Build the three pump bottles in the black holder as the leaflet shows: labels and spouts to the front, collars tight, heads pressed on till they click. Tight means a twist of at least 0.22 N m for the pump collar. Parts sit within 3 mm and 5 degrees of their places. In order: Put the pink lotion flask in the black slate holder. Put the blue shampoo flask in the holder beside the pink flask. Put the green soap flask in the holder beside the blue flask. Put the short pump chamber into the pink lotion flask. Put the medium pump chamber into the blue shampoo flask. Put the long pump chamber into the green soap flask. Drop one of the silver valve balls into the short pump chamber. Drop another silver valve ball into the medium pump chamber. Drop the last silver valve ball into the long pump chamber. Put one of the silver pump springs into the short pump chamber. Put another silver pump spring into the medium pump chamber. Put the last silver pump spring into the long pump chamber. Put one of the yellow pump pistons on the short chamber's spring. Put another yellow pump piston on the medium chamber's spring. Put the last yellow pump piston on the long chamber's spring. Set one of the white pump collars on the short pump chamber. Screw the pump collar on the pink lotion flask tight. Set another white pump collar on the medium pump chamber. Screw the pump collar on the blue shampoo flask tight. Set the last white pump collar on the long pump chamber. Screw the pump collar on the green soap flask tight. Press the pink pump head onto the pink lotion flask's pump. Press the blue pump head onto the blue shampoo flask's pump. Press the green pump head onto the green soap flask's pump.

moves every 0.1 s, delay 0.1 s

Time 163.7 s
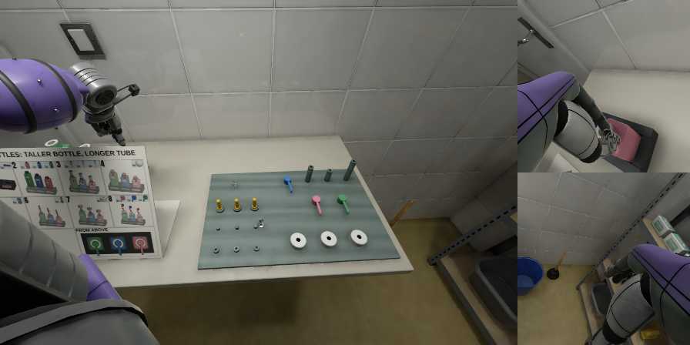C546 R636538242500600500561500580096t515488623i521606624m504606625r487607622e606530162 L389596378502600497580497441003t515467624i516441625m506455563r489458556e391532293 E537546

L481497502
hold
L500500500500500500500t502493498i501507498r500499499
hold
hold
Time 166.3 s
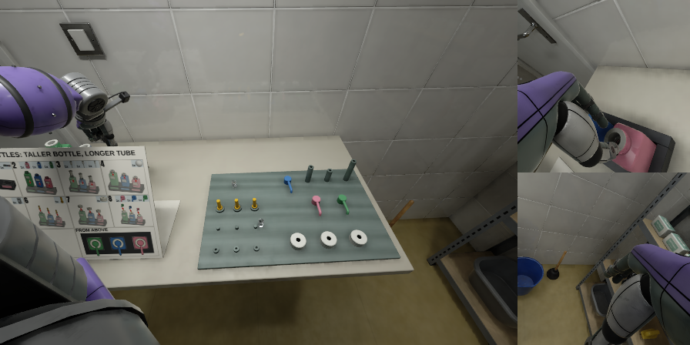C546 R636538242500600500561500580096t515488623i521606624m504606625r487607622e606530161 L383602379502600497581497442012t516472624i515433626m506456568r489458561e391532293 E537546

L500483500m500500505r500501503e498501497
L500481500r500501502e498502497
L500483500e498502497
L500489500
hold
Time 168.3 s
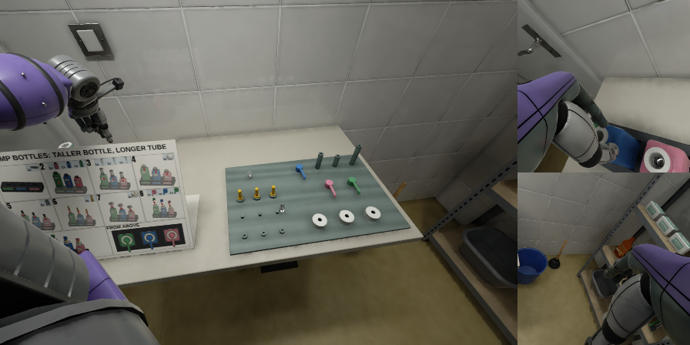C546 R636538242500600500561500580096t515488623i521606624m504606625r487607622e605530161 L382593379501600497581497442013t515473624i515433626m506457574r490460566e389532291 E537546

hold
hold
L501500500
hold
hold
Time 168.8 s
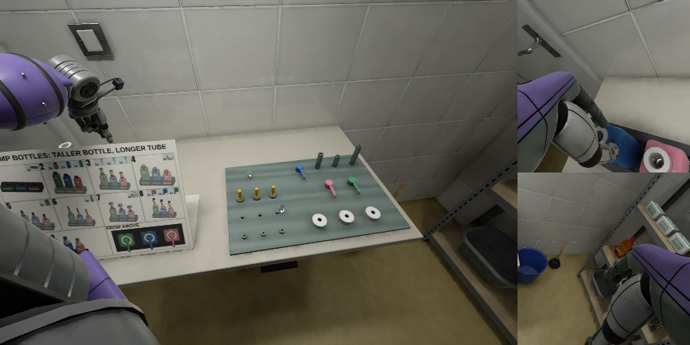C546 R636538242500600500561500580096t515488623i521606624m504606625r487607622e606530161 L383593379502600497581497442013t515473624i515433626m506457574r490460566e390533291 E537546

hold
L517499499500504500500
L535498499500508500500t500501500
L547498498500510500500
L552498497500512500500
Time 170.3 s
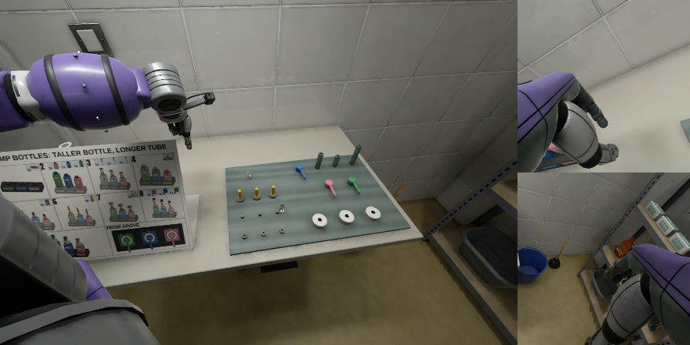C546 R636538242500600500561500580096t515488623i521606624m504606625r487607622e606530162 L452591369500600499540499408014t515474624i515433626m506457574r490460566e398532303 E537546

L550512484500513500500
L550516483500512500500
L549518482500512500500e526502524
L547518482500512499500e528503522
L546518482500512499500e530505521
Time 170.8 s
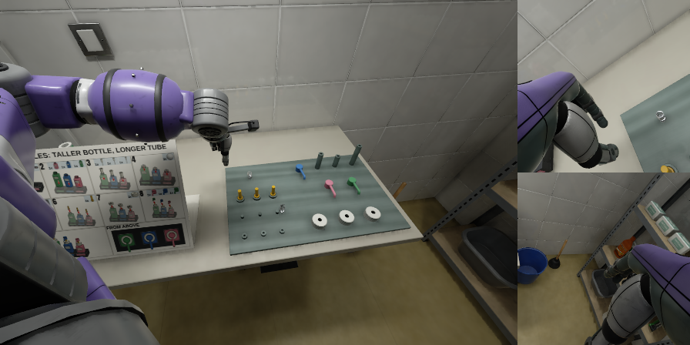C546 R636538242500600500561500580096t515488623i521606624m504606625r487607622e606530161 L479598360499600500517500401014t515474624i515433626m506457574r490460566e410534315 E537546

L546521480500512500500
L546519479500512499500
L546520477500513499500
L545519477500513500500
L544519477500512500500e538511513
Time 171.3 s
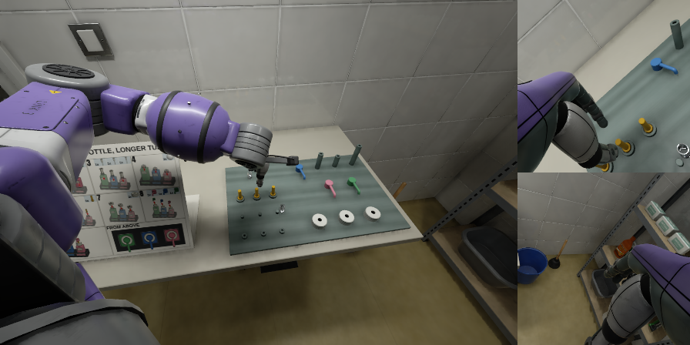C546 R636538242500600500561500580096t515488623i521606624m504606625r487607622e606530162 L502608349500600500496500400014t515474624i515433626m506457574r490460566e428539326 E537546

L537516481500510499500e533509509
L528512485500508499500e524507506
L515507491500505500500e513505503
hold
hold
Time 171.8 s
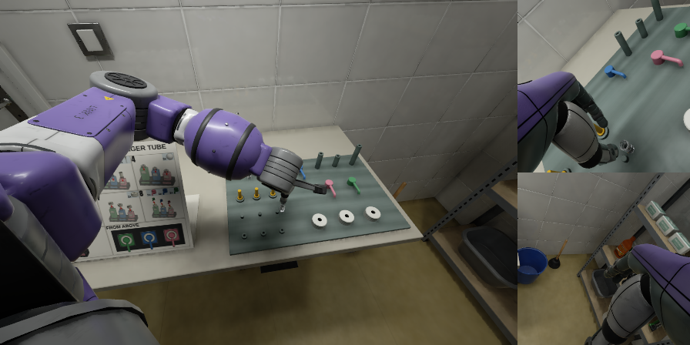C546 R636538242500600500561500580096t515488623i521606624m504606625r487607622e606530162 L519616340499600500479500402014t515474624i515433626m506457574r490460566e443544331 E537546

hold
L499510501
L499521502
L499526502500500499500
L500524501
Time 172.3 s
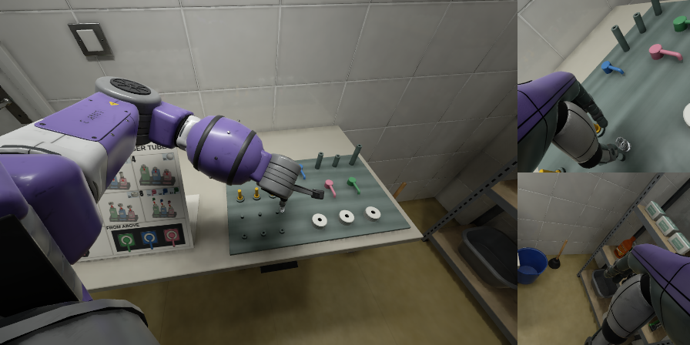C546 R636538242500600500561500580096t515488623i521606624m504606625r487607622e606530162 L519622341500600500479500402014t515474624i515433626m506457574r490460566e444546330 E537546

L500518500
L500513500
L500509500
L500506500t500498500i500504499
L500504500t500496500i500506500
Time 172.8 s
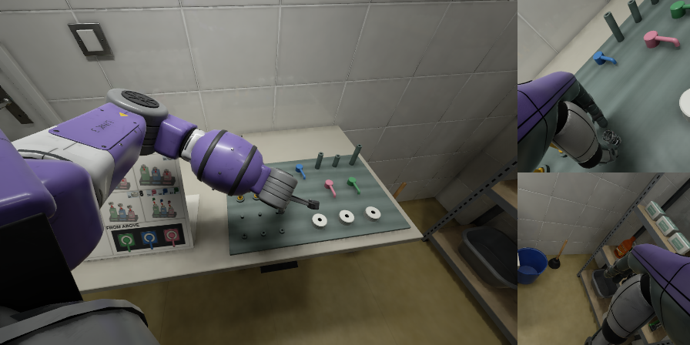C546 R636538242500600500561500580096t515488623i521606624m504606625r487607622e606530162 L519629341500600500479500402014t515474624i515433626m506457574r490460566e445551329 E537546

Lt500496500
L500501500t500496500i501505500
Lt500496500i501506500e502497501
Li501506500
Lt500501500i500502499
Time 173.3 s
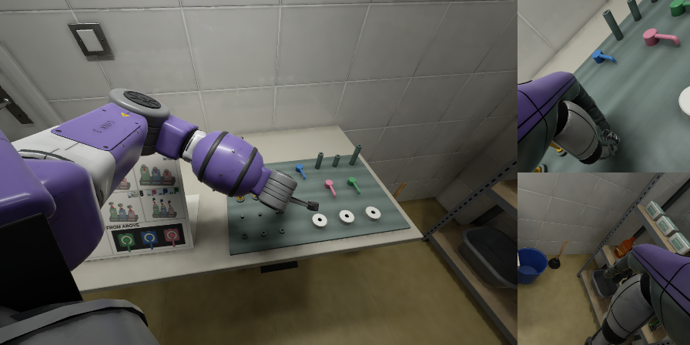C546 R636538242500600500561500580096t515488623i521606624m504606625r487607622e606530162 L519631341501600500479500402005t515469624i516441626m506457574r490460566e446551330 E537546

Lt501495499i501505498m500500499r500500499
Lt501491497i501508497m500500497r500500497
Lt501490497
Lm500500497r500500497
L500499500i501509497m500500497r500500497
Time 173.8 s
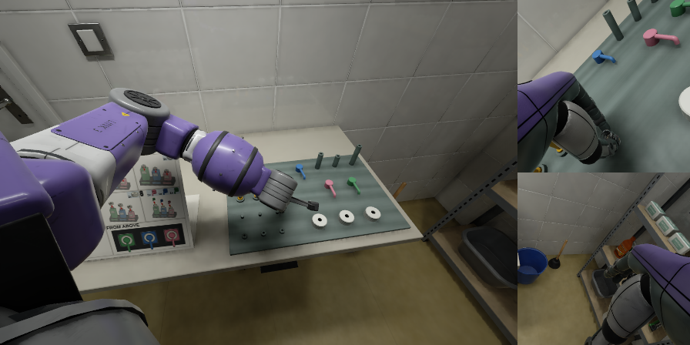C546 R636538242500600500561500580096t515488623i521606624m504606625r487607622e606530162 L519631341501600500479500402003t515468624i516442626m507457572r490460563e446551330 E537546

L500492500t500492498m500500497r500500497
L500484500m500500497r500500497
L500483500
L500486500m500500497r500499497
L500491500
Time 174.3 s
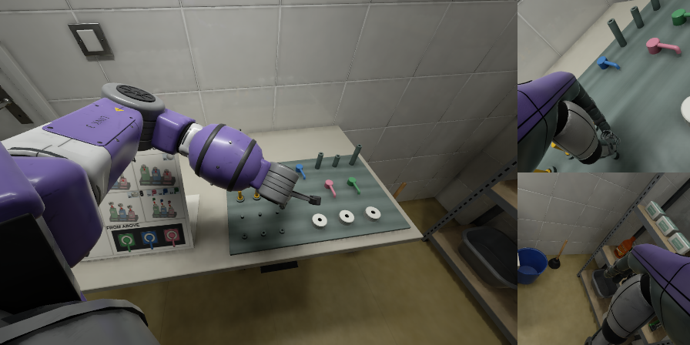C546 R636538242500600500561500580096t515488623i521606624m504606625r487607622e606530162 L519625341501600500479500402003t515468624i516442625m507456568r490460559e444549330 E537546

L500497500m500500497
Lm500500497r500499499
hold
L498498501500499500500
L489489506500496500500m500499499r500499499
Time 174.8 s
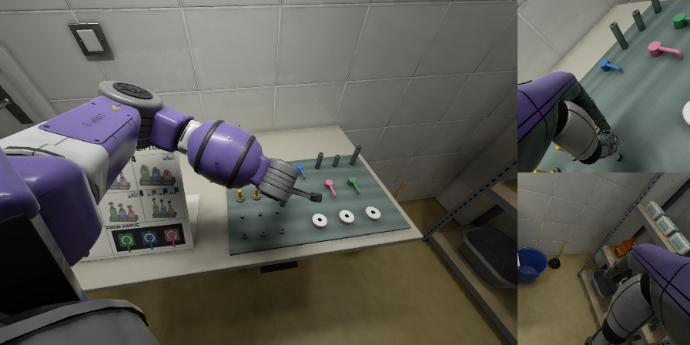C546 R636538242500600500561500580096t515488623i521606624m504606625r487607622e606530161 L519623341501600500479500402003t515468624i516442625m507456563r490458557e444548330 E537546

L478480512500494500500
L466477517500491500500e470483494
L458478520500488501500e465482491
L455477521500487501500e462485487
L455477521500488500500e463486484
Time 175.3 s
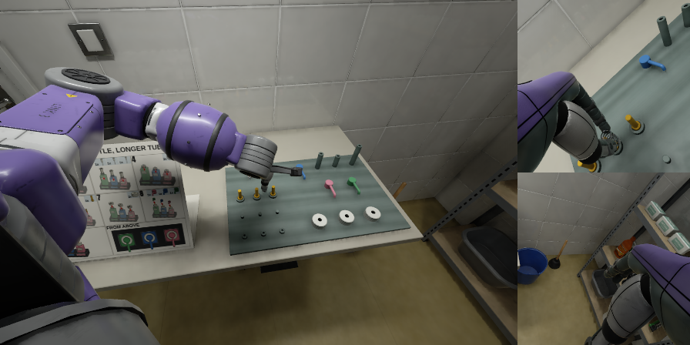C546 R636538242500600500560500580096t515488623i521606624m504606625r487607622e606530161 L502612349500600500495500400004t515468624i516442625m507455563r490457556e431541327 E537546

L455477520500488500500
L456476519500488501500
L456476518499489501500
L455477517499489500500
L454478516500489500500
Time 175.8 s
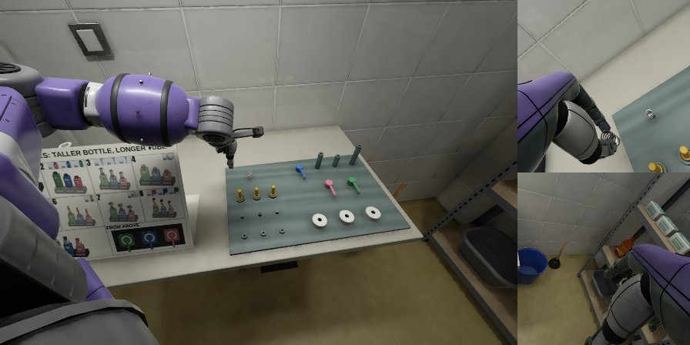C546 R636538242500600500560500580096t515488623i521606624m504606625r487607622e606530161 L477599360500600499518499402004t515468624i516442625m507455563r490457556e412535317 E537546

L452479516500488501500
L451483516500488501500
L450488515500488501500
L448493514500487501500
L447497513500487500500
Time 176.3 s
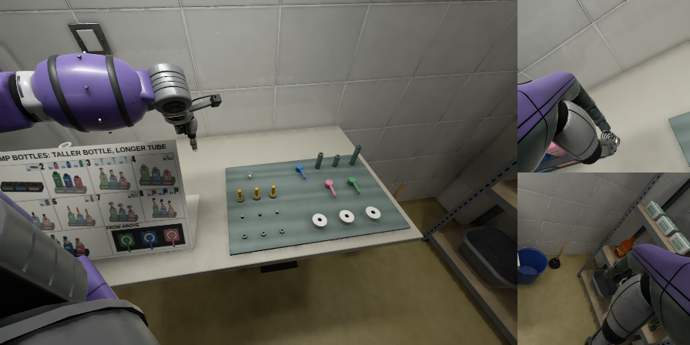C546 R636538242500600500561500580096t515488623i521606624m504606625r487607622e606530161 L450590368500600499540499408004t515468624i516442625m507455563r490457556e399532304 E537546

L448500512500488500500e486502482
L447501511500488501500
L447501509500488501500
L446501508501488501500
L446501507501488500500
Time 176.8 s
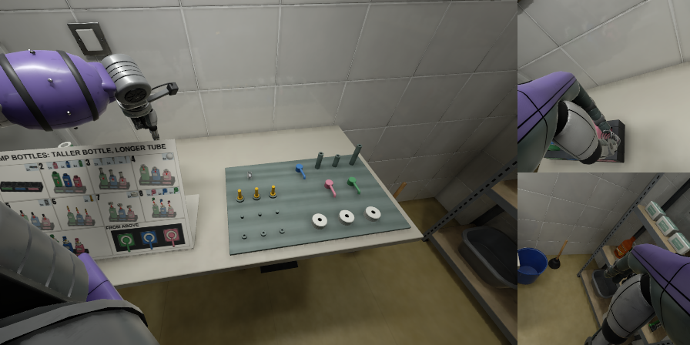C546 R636538242500600500560500580096t515488623i521606624m504606625r487607622e606530162 L421590374500600499560499420004t515468624i516442625m507455563r490457556e392532294 E537546

L446500506500488500500e494501489
L446500505500488501500e496502492
L446501504500488501500e497502494
L445501502500487501500
L447500501500488500500
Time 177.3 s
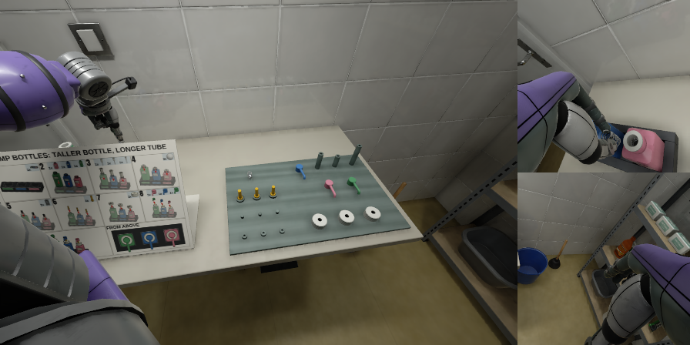C546 R636538242500600500561500580096t515488623i521606624m504606625r487607622e606530161 L394590377500600498575499434004t515468624i516442625m507455563r490457556e389532289 E537546

L455501500500490500500
L466501500501492501500
L481500500
hold
hold
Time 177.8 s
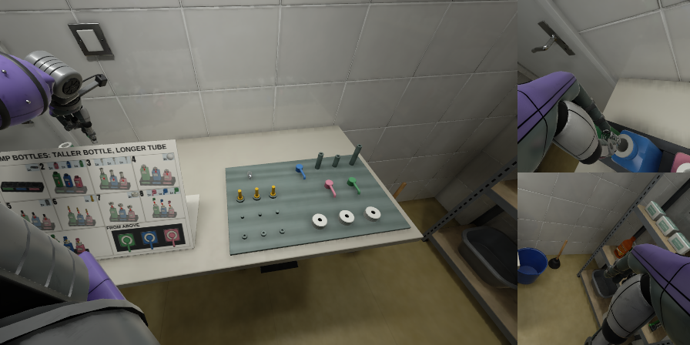C546 R636538242500600500561500580096t515488623i521606624m504606625r487607622e606530161 L373591377500600499585499447004t515468624i516442625m507455563r490457556e389532289 E537546

hold
hold
hold
L500509501
L500517501499499500500
L500517501
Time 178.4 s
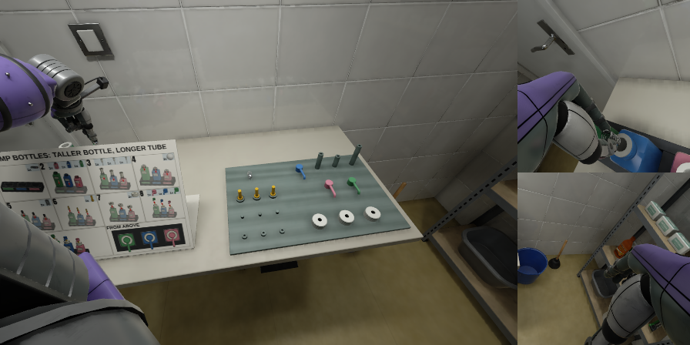C546 R636538242500600500561500580096t515488623i521606624m504606625r487607622e606530162 L373592377500600499585500447004t515468624i516442625m507455563r490457556e389532289 E537546

L501513500
L500510499
L500508500
hold
hold
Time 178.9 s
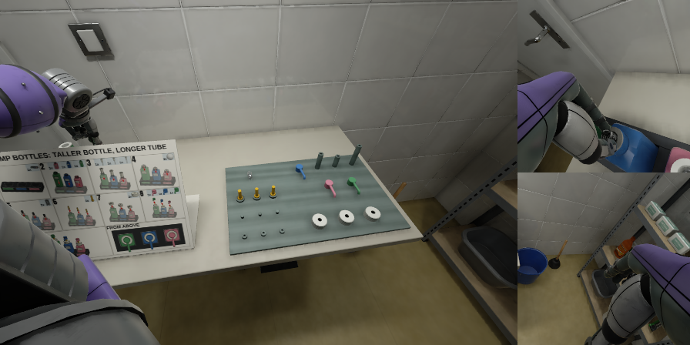C546 R636538242500600500561500580096t515488623i521606624m504606625r487607622e606530162 L373599377500600498585499448004t515468624i516442625m507455563r490457556e390532291 E537546

hold
hold
hold
hold
Lt501496499i501504499
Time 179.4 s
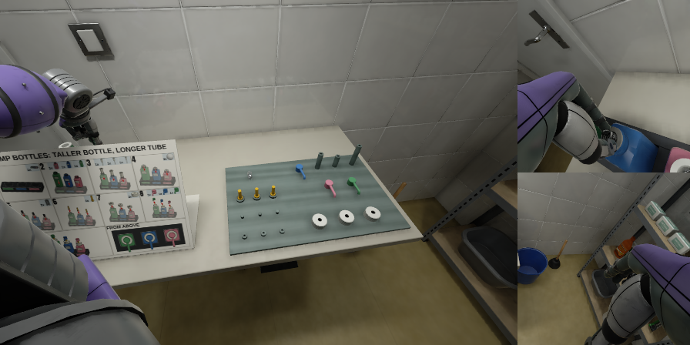C546 R636538242500600500561500580096t515488623i521606624m504606625r487607622e606530162 L373599377500600498585499448004t515468624i516443625m507455563r490457556e390532291 E537546

L500499500t500499500i500501500
Lt500501500i500499500
L500498500t500502500i500499500
L500496500t500502500i500498500
L500495500t500503500i499497500
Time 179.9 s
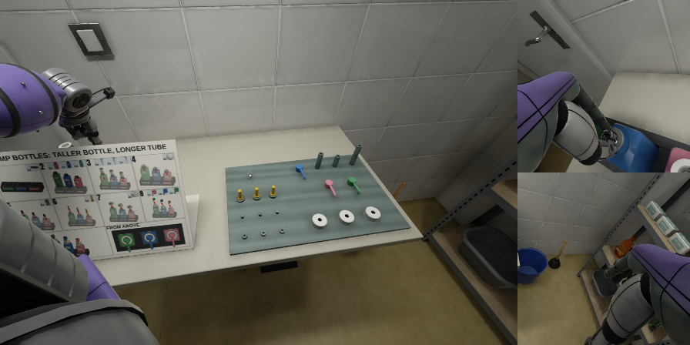C546 R636538242500600500561500580096t515488623i521606624m504606625r487607622e606530161 L373599377500600498585499448007t515470624i516441626m507455563r490457556e390532291 E537546

Lt500504500i499493500m500501504r500501504
L500499500t500503500r500502506
Lt500501500m500501508r500503507
Lr500501505
Lm499499504r500500504
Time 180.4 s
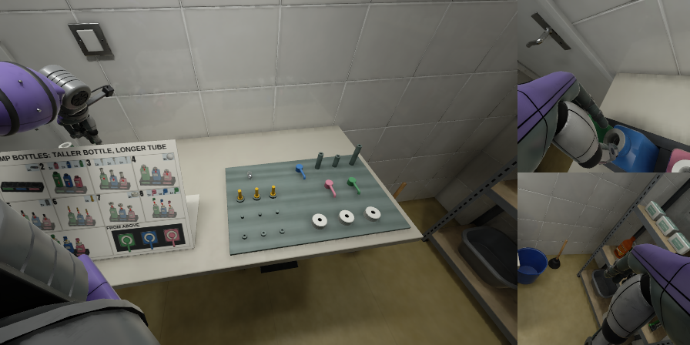C546 R636538242500600500561500580096t515488623i521606624m504606625r487607622e606530161 L373597377500600498585499448013t515473624i515434626m507457569r490460562e390532291 E537546

L502499500i500499499m499500502
L515492500500502500500m500500502
L529487499500504500500m500500502r500500501e498502496
L542491499500506500500m500500502e499504498
L551499500500508500500
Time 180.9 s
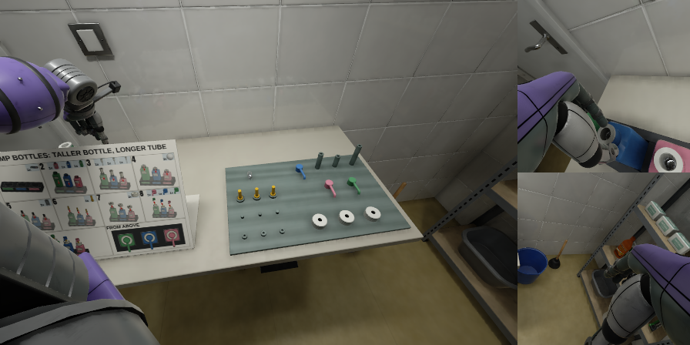C546 R636538242500600500561500580096t515488623i521606624m504606625r487607622e606530162 L382594377499600499583500444014t515473624i515433625m506456573r490460566e389532290 E537546

L555504500500509500500
L556506499500510499500
L555504499500510499500
L555503499500510499500
L555502500500510500500
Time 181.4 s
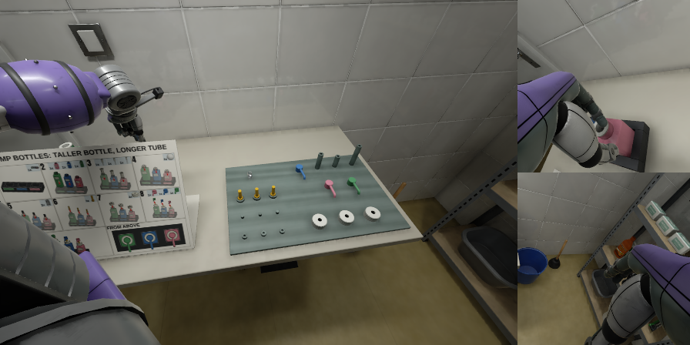C546 R636538242500600500561500580096t515488623i521606624m504606625r487607622e606530161 L409596377499600499573500432014t515473624i515432625m506457574r490460566e392533294 E537546

L555502500500510500500
L555501500500510499500
L554502499499510499500
L554505499499510500500
L554508499500510500500
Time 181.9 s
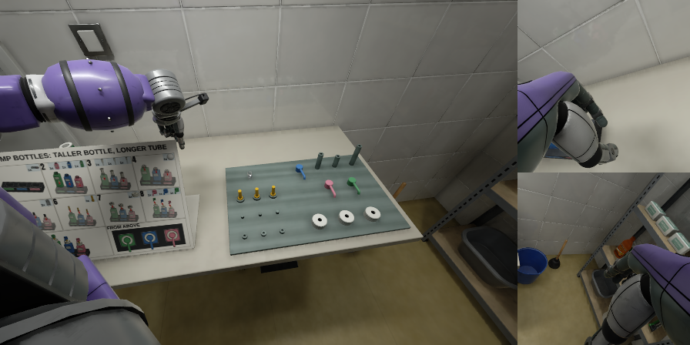C546 R636538242500600500561500580096t515488623i521606624m504606625r487607622e606530162 L442597376500600499557500418014t515473624i515432625m506457574r490460566e400533305 E537546

L553513500501510499500
L552518500500509499500
L551520499500509500500e530503524
L549521499500509500500
L548521500501508499500
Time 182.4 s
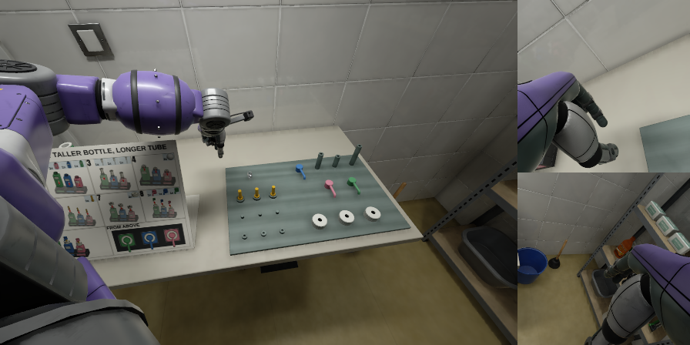C546 R636538242500600500561500580096t515488623i521606624m504606625r487607622e606529161 L471605376499600500541500409014t515473624i515432625m506457574r490460566e415535319 E537546

L547523499500507499500
L541520499500505500500
L532514500
L518508500
L506503499500501499500
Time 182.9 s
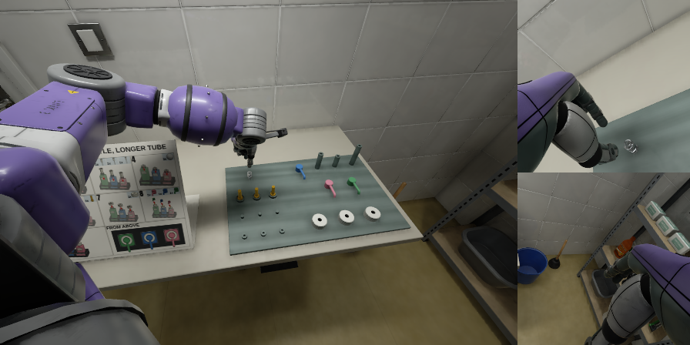C546 R636538242500600500561500580096t515488623i521606624m504606625r487607622e606530161 L492615376500600500533500406014t515473624i515432625m506457574r490460566e433540328 E537546

hold
L499499500
hold
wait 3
L500500501
hold
